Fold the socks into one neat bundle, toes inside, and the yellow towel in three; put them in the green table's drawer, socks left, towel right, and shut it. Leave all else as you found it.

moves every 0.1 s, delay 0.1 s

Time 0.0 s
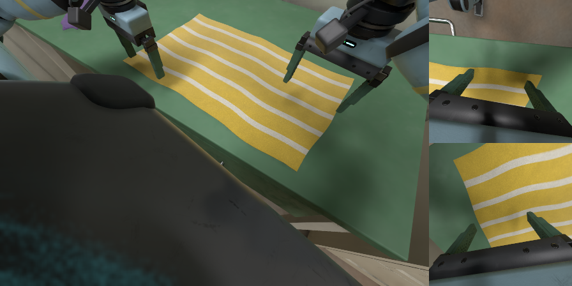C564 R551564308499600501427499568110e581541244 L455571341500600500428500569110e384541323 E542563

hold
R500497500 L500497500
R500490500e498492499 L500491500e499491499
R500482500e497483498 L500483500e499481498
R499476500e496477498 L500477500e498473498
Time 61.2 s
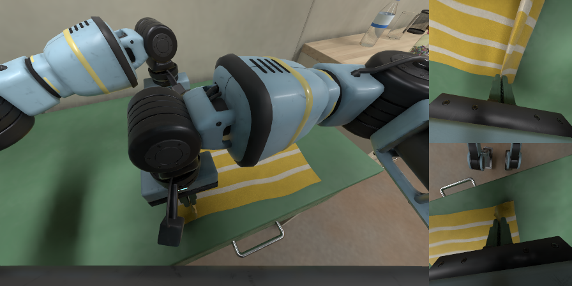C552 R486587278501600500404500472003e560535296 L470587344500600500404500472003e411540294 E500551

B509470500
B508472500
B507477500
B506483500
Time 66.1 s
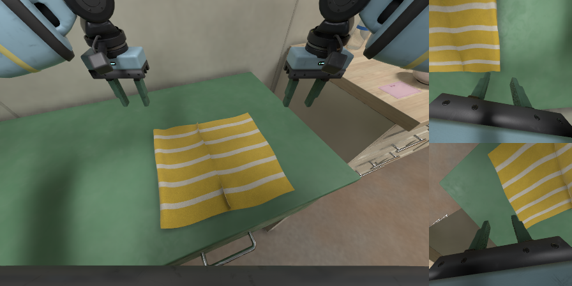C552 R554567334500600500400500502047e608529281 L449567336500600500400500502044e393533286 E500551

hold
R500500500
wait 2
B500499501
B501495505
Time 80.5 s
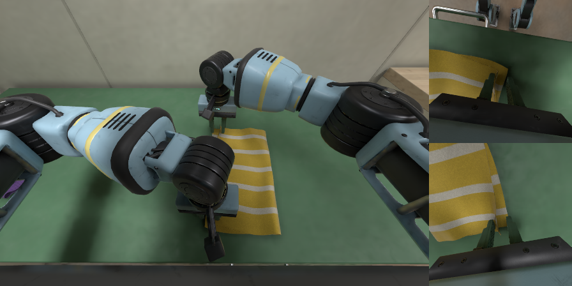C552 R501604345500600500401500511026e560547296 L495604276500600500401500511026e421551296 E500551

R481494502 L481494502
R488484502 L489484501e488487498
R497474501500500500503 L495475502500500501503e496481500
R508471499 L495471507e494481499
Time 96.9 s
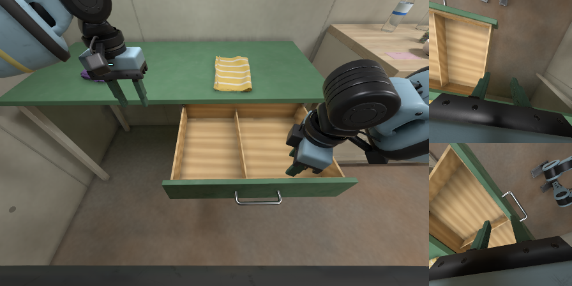C552 R549586302500599511458510410043e620550271 L448567335501600500400501502044e392532285 E500551

R528470530495505500500e504475497
R526472528495504500500e502476498
R520479522496503500500e499480500
R514486514498503500504e500485499
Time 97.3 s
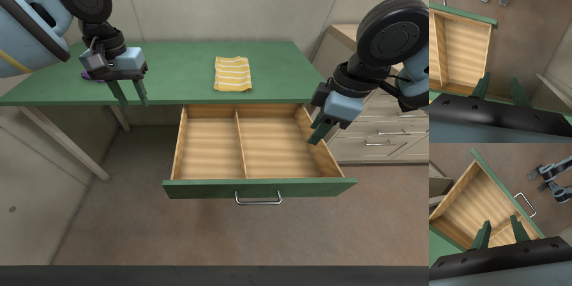C552 R562573315500600503452502412043e622539269 L448567335501600500400501502044e392532285 E500551

R507493507
R502498502500500500497
hold
hold
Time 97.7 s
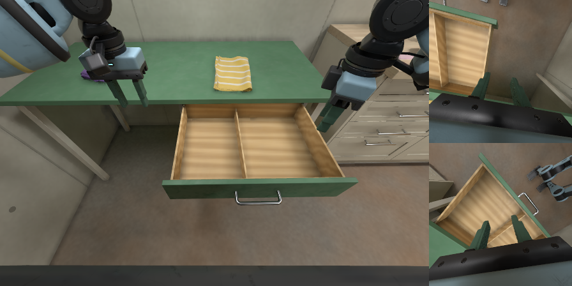C552 R565569318499600501450500413046e622535269 L448567335501600500400501502044e392532285 E500551

hold
R500500500
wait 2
B503501499
B509505497
B518511494
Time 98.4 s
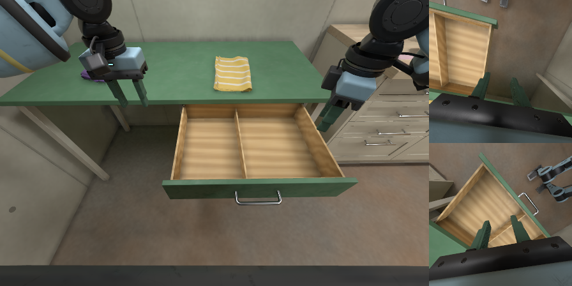C552 R565569318499600501450500413044e622535270 L448567335501600500400501502044e392532286 E500551

B527517491
B535523489
B541527487
B547530484
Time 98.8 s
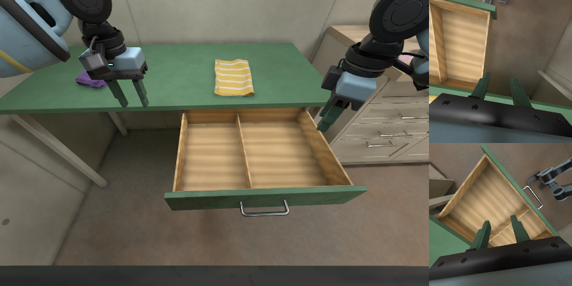C552 R565569318499600501450500413044e622535270 L448567335500600500400500502044e392532286 E500551

B551531483
B554533482
B555534482
B555534482
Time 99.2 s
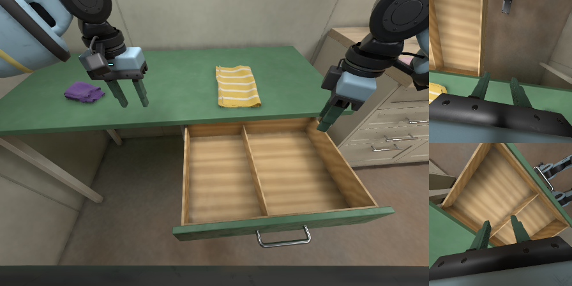C552 R565569318499600501450500413044e622535269 L448567335501600500400501502044e392532285 E500551

B551532483
B547529484
B542526486
B536522489
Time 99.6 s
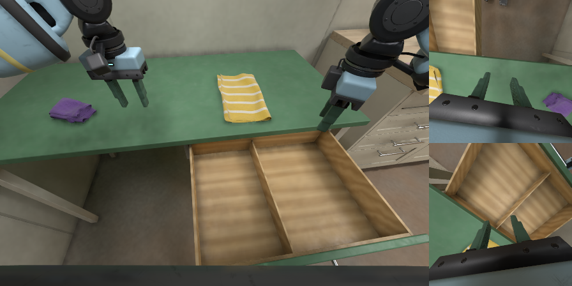C552 R565569318499600501450500413044e622535269 L448567335501600500400501502044e392532285 E500551

B528518491
B519512493
B509506496
hold
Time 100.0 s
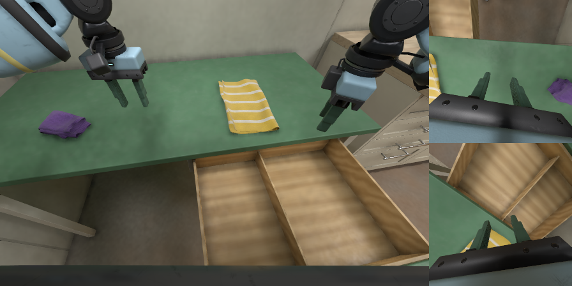C552 R565569318499600500450500413044e623535269 L448567335501600500400501502044e393532285 E500551

hold
hold
hold
hold
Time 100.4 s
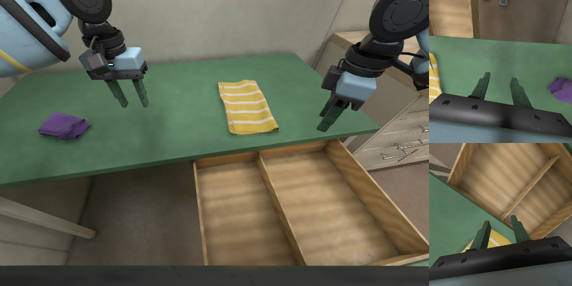C552 R565569318499600501450500413044e622535270 L448567335501600500400501502044e392532286 E500551

hold
hold
L493501501500505500507
L485503503500511500513
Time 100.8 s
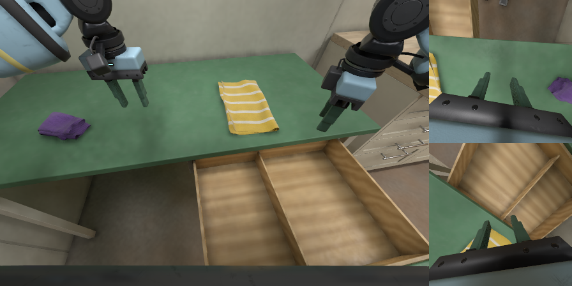C552 R565569318499600501450500413044e622535269 L448567335501600500400501502044e392532285 E500551

L476505504500518500500
L468507505500524500507
L464507506501527500500
L463508507501527500506
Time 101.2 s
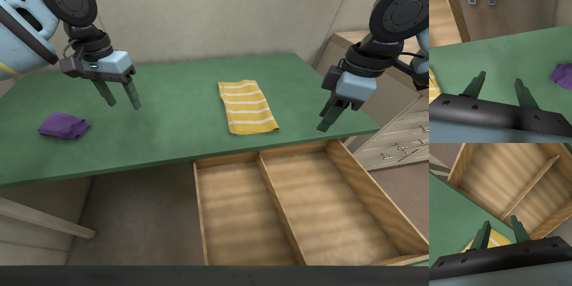C552 R565569318499600501450500413044e622535269 L438569337501600500404501528064e387534282 E500551

L464508507500527500500
L464507506500528501507e488502490
L463508506501528501500e487500488
L464507506501527500506
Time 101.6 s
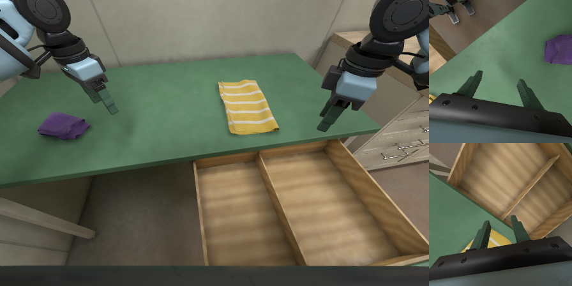C552 R565568318499600501450500413044e622535269 L422572340501600500424501565077e381536277 E500551

L464507507500527500500
L464508507500528501507
L464508506501528501500
L463508506501528500507
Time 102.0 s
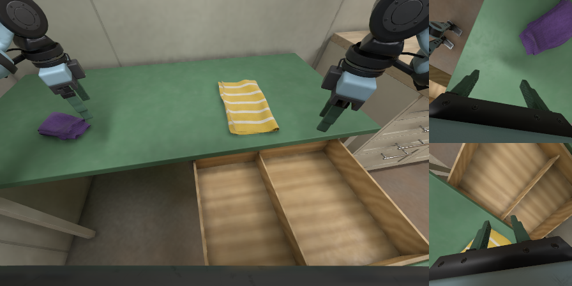C552 R565569318499600501450500413044e622535269 L406575343501600500457501590090e377537274 E500551

L463507507500527501500
L464507507500527501506
L464508506500528501500e498498497
L462508506501528500503
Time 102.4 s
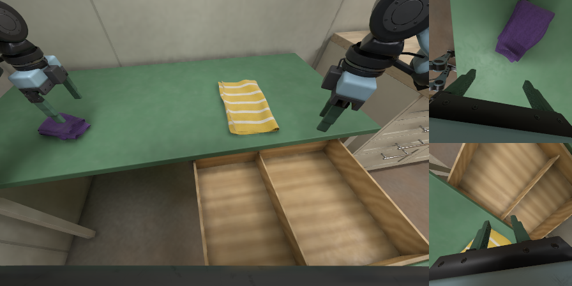C552 R565569318499600501450500413044e622535269 L390579346501600499497501600103e375539272 E500551

L464508506501526500500
L465510506500523501500
L469516506500516501500
L474521505501508501500
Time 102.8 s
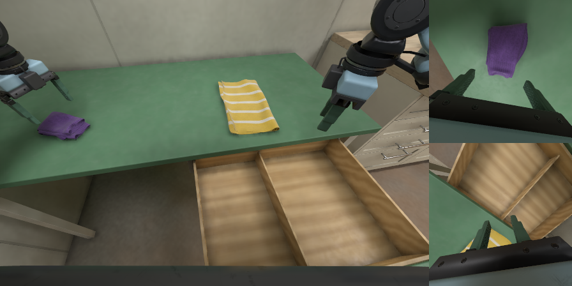C552 R565568318499600501450500413044e622535269 L374582349501600499536500593106e376538273 E500551

L481519504501503501500
L488513502
L494507501
L498502501500500500500
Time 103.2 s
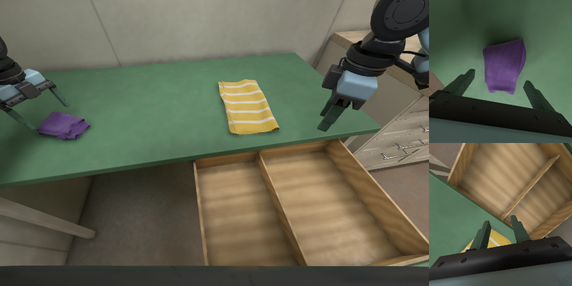C552 R565568318499600501450500413044e622535269 L365590351500600500543500590106e377541275 E500551

hold
hold
hold
hold
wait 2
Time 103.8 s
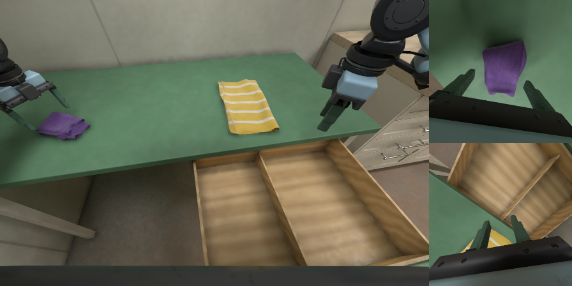C552 R565568318499600501450500413044e622535269 L365591351500600500543500590106e378541275 E500551

L499500499
hold
L500500500
hold
L502508501
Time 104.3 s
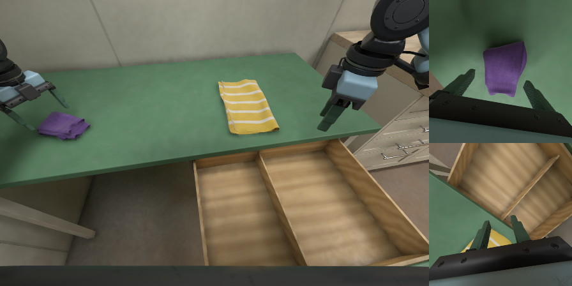C552 R565568318499600501450500413044e622535269 L365591351500600500543500590106e378541275 E500551

L504521502
L504529503
L503529502
L502524500
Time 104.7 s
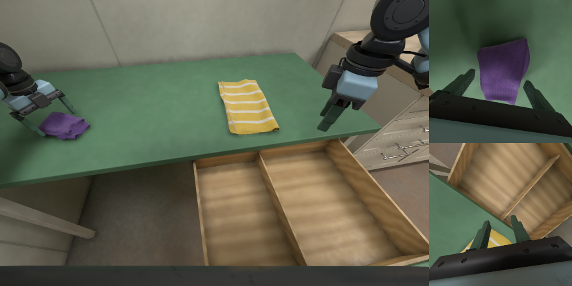C552 R565568318499600501450500413044e622535269 L366600352500600500543500590106e378545275 E500551

L501516500
L500508500
L500505500
hold
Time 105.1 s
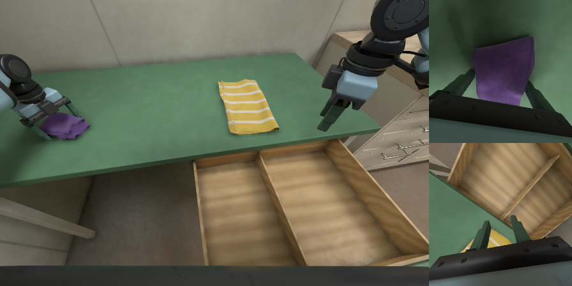C552 R565568318499600501450500413044e622535270 L366605352500600501543499590106e378548276 E500551

hold
L499504500499500500482
L498504500499500500465
hold
L498504500499500501490
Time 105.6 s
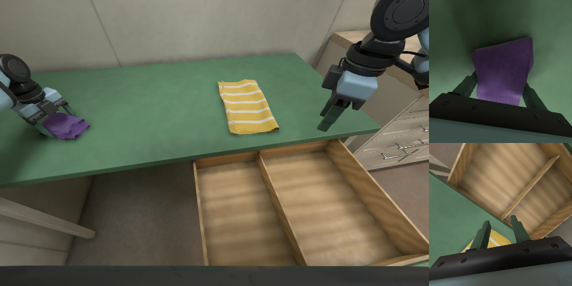C552 R565568318499600501450500413044e622535269 L366605352501600501543498590078e379548276 E500551

L498504499498500501490
L498504499498500501490
L498505499499500501490
L497505499499500500490
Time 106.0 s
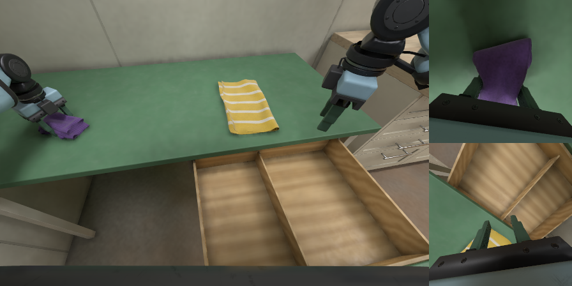C552 R565568318499600501450500413044e622535269 L366605353500600501543499590064e379548276 E500551

L497505499498500500490
L497505499498500501490
L497505499499500501490
L497505499499499501490
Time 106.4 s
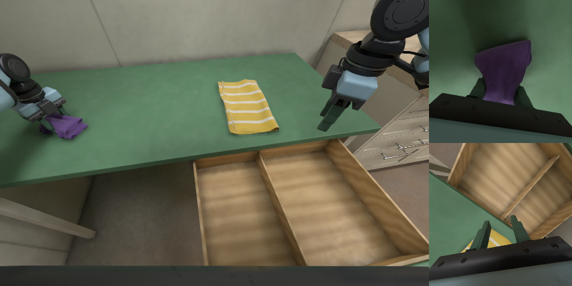C552 R565568318499600501450500413044e622535269 L365605353501600501544498590043e380548277 E500551

L496505498498499500490
L496505498498500500490
L497505499498500501490
L498505499499500501490
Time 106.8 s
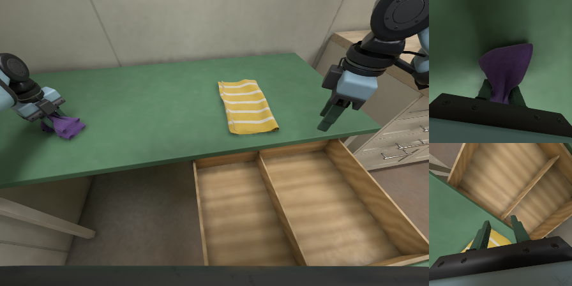C552 R565568318499600501450500413044e622535269 L365605353501600501543499590025e380548277 E500551

L498505498499500501490
L498505498498500500490
L498505498498500500490
L499505498499500500491
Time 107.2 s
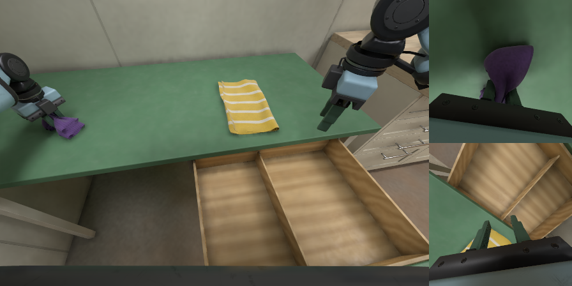C552 R565568318499600501450500413044e622535269 L365605353501600501543499590017e381548278 E500551

L499505498499499501491
L499505498499500501491
Le500498500
hold
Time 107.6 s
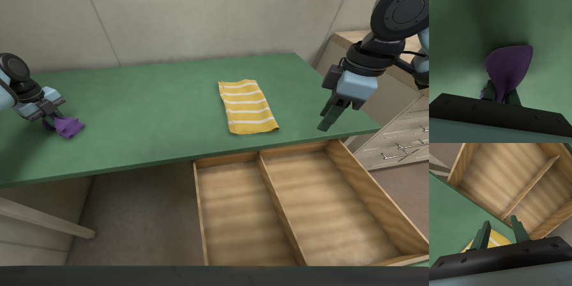C552 R565568318499600501450500413044e622535269 L365605353500600501543499590017e380548277 E500551

hold
hold
L504501496
L511495493
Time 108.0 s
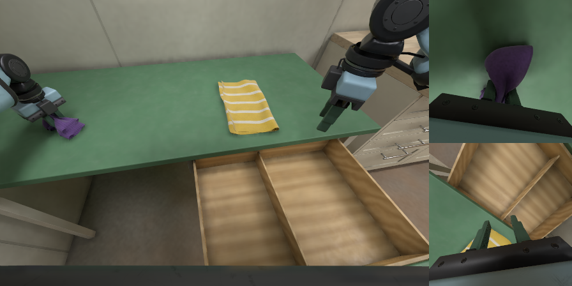C552 R565569318499600501450500413044e622535269 L365605353500600501543499590017e380548277 E500551

L520486490499500499500
L528478488
L531476487
L532478486
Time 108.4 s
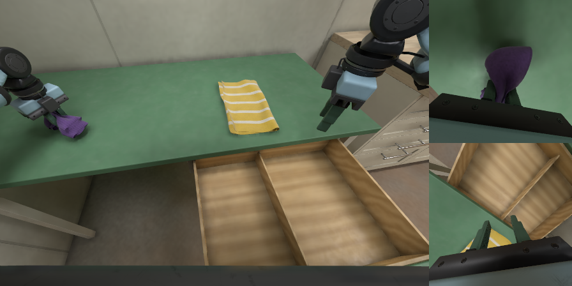C552 R565568318499600501450500413044e622535269 L375598349500600501543499590017e374546272 E500551

L536483485499498499500
L540489483499496499500e494495493
L544495481499495500500e495497493
L546499479499495499500e497500496
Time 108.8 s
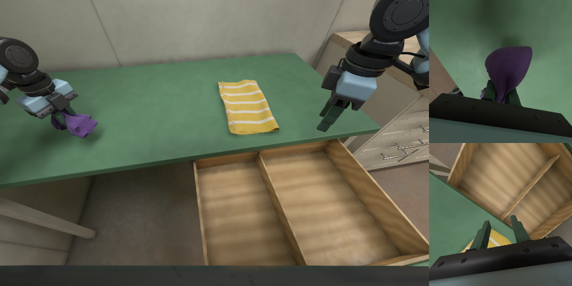C552 R565569318499600501450500413044e622535269 L391592341500600501540500592017e370544267 E500551

L549501479499494499500e500501500
L548501480499494499500e502501503
L548502479499494499500e503501504
L548501479499494499500
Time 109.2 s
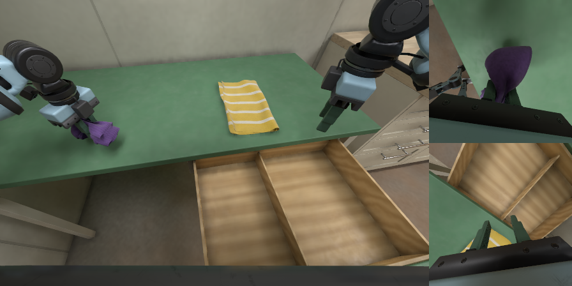C552 R565569318499600501450500413044e622535269 L411592332500600500532500595016e370544266 E500551

L549501479499493500500
L548502480499493500500
L548501480499494499500
L547501479499494499500e515500516
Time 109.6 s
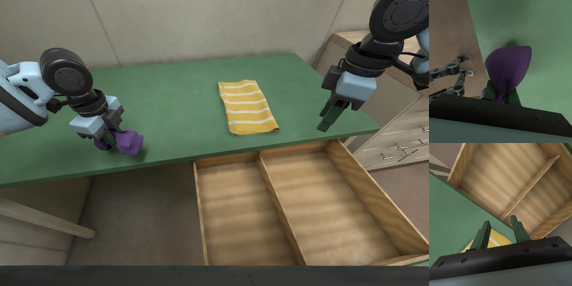C552 R565569318499600501450500413044e622535269 L433593323500600500522500597016e374545271 E500551

L547501479500493500500
L548501480500493500500
L548501480499494500500
L547501480499494500500
